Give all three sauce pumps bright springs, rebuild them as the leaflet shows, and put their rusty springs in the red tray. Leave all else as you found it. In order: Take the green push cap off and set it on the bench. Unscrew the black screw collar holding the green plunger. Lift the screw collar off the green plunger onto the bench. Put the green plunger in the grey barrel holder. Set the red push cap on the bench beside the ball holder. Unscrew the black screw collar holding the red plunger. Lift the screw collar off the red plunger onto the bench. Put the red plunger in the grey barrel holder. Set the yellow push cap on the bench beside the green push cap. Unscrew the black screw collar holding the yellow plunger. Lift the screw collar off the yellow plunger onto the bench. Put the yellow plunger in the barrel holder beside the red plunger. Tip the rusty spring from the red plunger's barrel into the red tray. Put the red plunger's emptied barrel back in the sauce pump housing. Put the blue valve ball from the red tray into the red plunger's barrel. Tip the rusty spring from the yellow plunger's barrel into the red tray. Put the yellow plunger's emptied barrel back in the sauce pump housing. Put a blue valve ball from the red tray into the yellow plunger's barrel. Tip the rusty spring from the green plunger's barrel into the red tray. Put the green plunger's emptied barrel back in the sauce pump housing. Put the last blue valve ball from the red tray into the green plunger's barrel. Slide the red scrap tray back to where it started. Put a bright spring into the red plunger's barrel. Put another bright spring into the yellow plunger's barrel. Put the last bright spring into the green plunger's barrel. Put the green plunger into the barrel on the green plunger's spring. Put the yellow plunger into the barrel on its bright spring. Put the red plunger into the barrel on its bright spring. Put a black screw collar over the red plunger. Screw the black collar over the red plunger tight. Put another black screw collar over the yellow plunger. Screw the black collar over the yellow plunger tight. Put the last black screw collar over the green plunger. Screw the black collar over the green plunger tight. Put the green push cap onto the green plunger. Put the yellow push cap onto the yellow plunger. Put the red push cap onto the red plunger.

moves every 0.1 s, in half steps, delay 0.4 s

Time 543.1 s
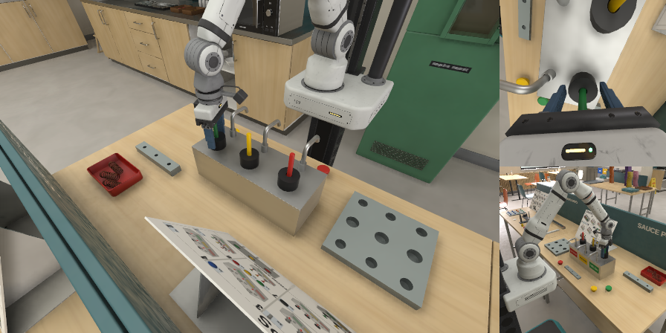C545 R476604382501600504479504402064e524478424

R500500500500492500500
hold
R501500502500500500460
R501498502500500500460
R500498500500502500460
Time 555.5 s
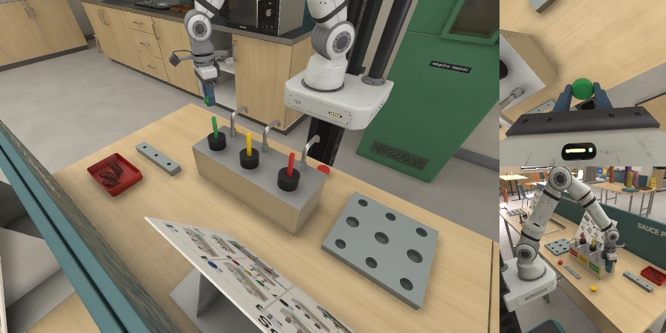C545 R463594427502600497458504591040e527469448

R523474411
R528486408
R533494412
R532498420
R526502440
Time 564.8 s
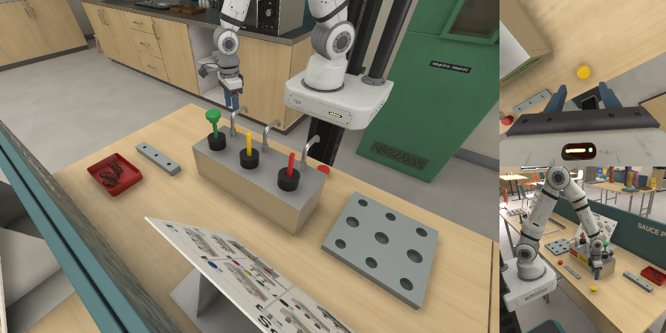C545 R483614437502600496458504591062e522471449

R500540500
R500522500
hold
hold
hold
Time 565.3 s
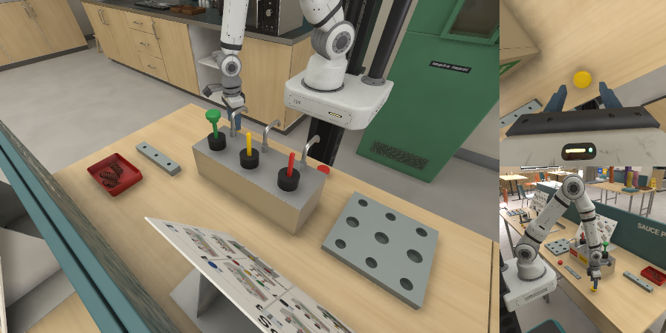C545 R483629438502600496458504591062e509481445

R500510500500500500494
R499520498
R499526498
R499526498500500500504
R499524498
R499520498
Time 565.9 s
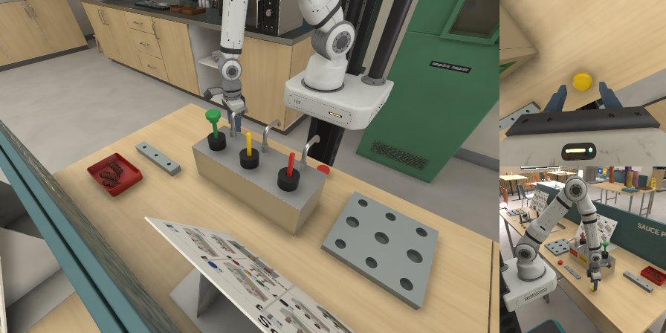C545 R483632438502600496458504591062e506484444

hold
R500502500
hold
hold
hold
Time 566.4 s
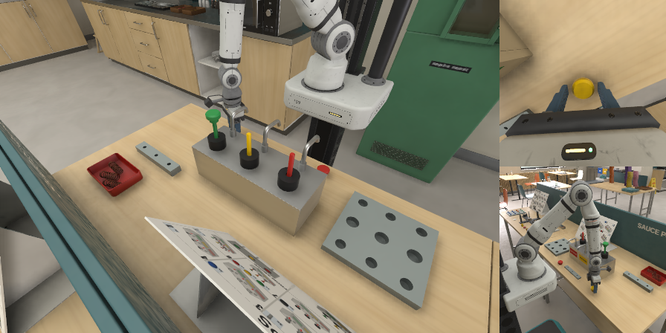C545 R483638437502600496458504591056e502488443

hold
R499502503500500500494
R499506503500500500460
R499504503500500500460
R500500500500500500460
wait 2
R500500500500500500460
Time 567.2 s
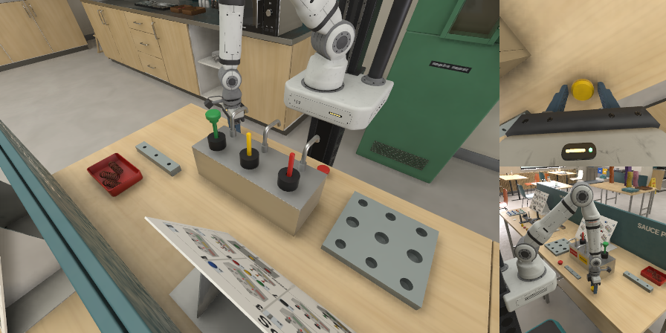C545 R483639437502600496458504591056e501489443

R500500500500500500490
R500500500500500500490
R500500500500500500490
hold
hold
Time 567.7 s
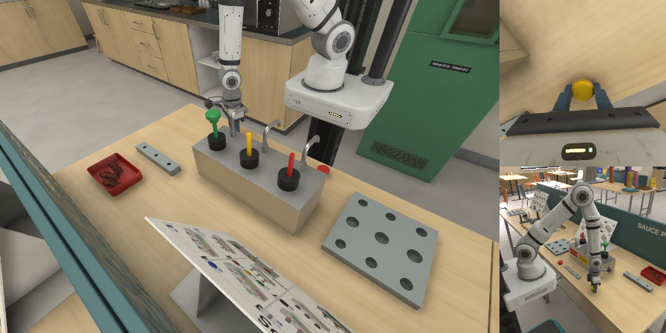C545 R483639437502600496458504591040e501489443

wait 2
R500482500
R498460501
R500438500
R500422500
R501414497
R502412495
R501408488
R499406485
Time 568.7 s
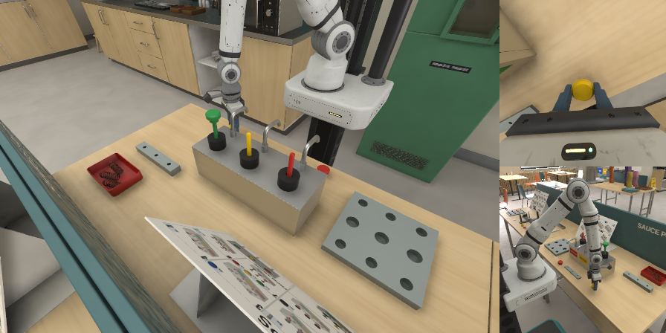C545 R483629437502600496458504591040e511479446

R502404481
R504404476
R505408464
R506418454
R509434442
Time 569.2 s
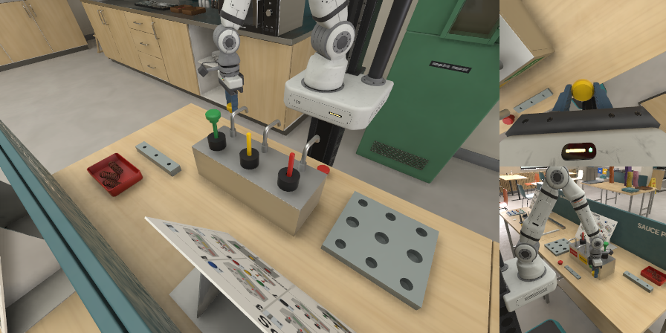C545 R483604435502600496458504591040e533466451

R511450432
R516466419
R519480408
R524490399
R526496394
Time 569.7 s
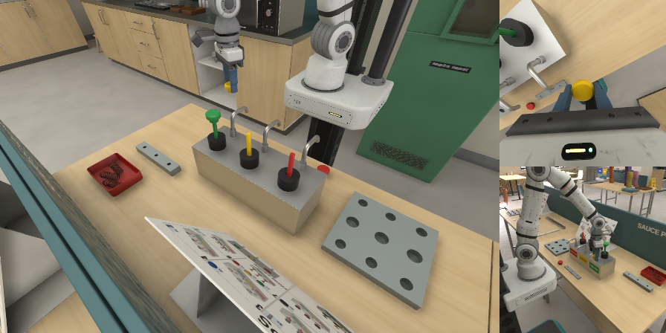C545 R484583424502600497458504591040e547461453

R524496395
R522496395
R522498395
R524498395
R521498403
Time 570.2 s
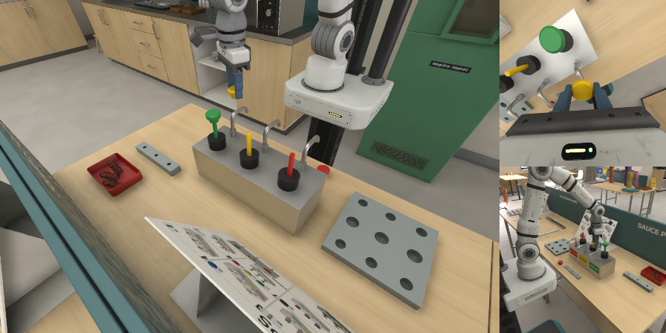C545 R490578399502600497458503591040e548462445

R517500418
R513506445
R509514469
R505518487
R502520495
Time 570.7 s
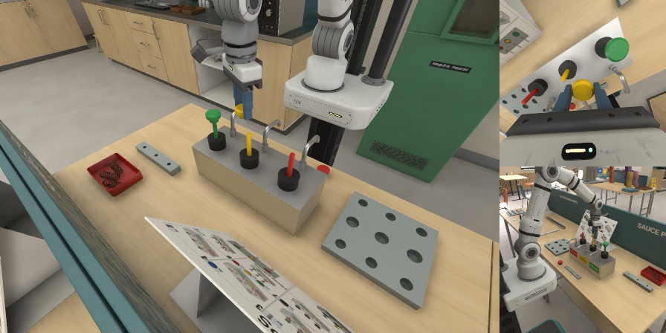C545 R497577369502600497458503591040e545467429

R502520499
R500514500
R500506500
hold
hold
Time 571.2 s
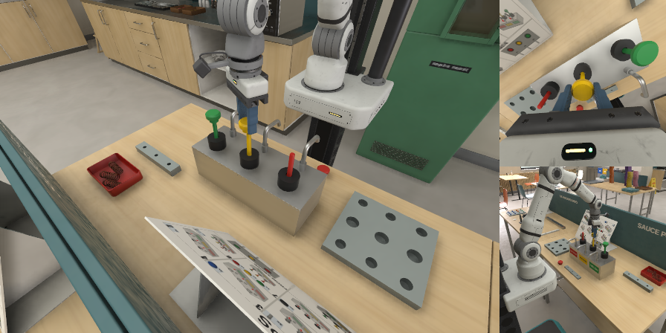C545 R498581363502600496458504591040e543470425

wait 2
R501502502
R501506502
R501510502
R501514502
R501518502
R500522500
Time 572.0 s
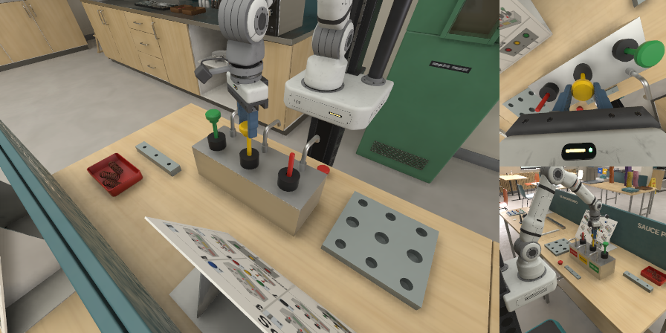C545 R498582363502600496458504591040e543470425

R500524500
R500524500
hold
hold
hold
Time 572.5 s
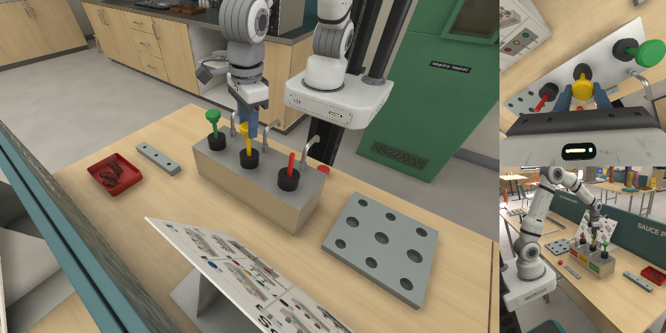C545 R499585363502600496458504591040e542471424

R500508500
R500512500
R500514500
hold
R498516501
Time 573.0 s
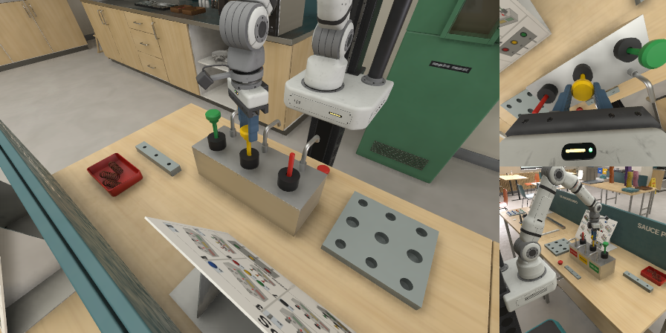C545 R499585363502600496458504591040e542471423

hold
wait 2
R500504500
R500490500
R500476500
R500466500
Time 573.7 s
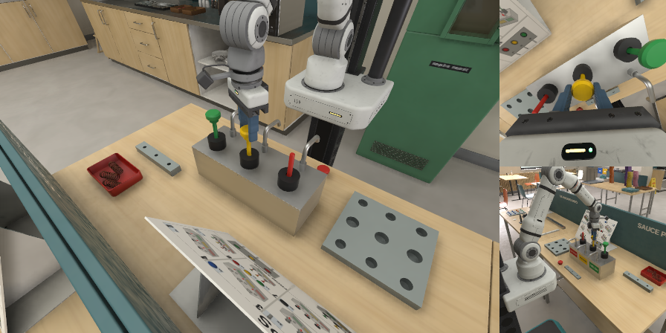C545 R499585363502600496458504591040e542471423

R500470500
R500478500
R500482500
R500486500
R500492500
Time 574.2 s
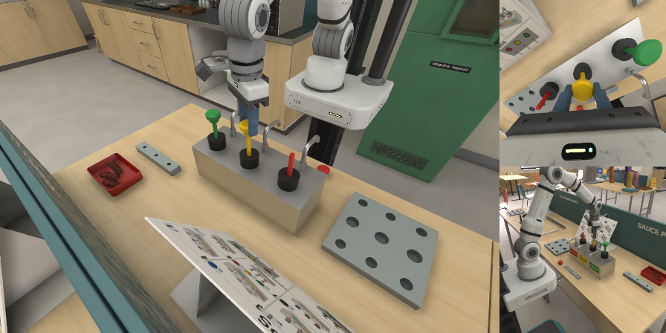C545 R499580363502600496458504591040e543469425

hold
hold
R500508500
R500520500
R500528500
R500528500
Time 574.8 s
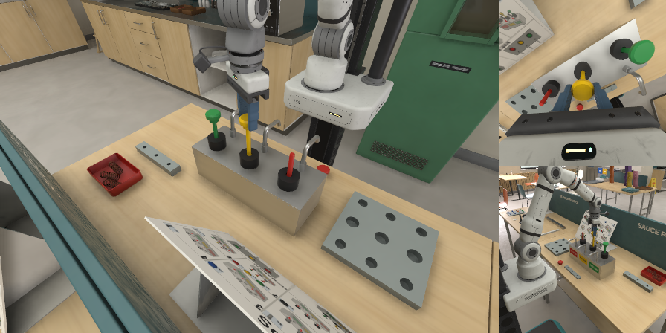C545 R499577363502600497458504591040e545468427

R500520500
R500514500
R500510500
R500510500
hold
